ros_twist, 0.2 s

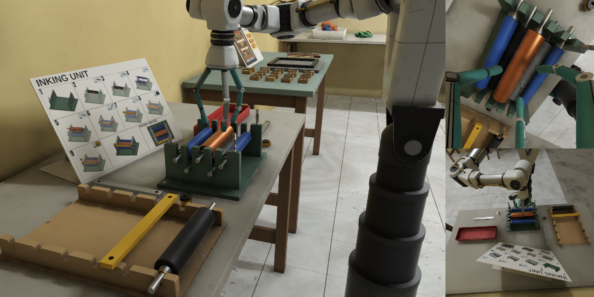R 442 -109 145, 3 -1 -100, -100 7 -3, 73, tips 0 -43 199, 37 21 199, -37 22 200. Camera 179 836 457, 24 -90 -37, -97 -26 0

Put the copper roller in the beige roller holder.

twist: {linear: {x: 0.002, y: -0.002, z: -0.068}, angular: {x: 0.00, y: 0.00, z: 0.00}}
gripper: {position: 0.073}
thumb: {thumb_x: 0.000, thumb_y: 0.000, thumb_z: 0.000}
index: {index_x: 0.000, index_y: 0.000, index_z: 0.000}
middle: {middle_x: 0.000, middle_y: 0.000, middle_z: 0.000}
